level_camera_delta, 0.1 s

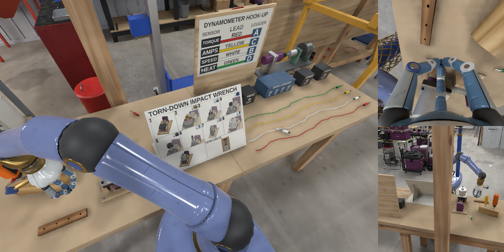R -429 623 236, 15 99 -6, -15 8 99, 5, tips 0 -10 146, 10 5 146, -9 5 147. Base. Camera 732, 0 77 64, 100 0 0

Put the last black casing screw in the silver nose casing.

R535478545497500491495t500504498i495496497m505497498 B500500500
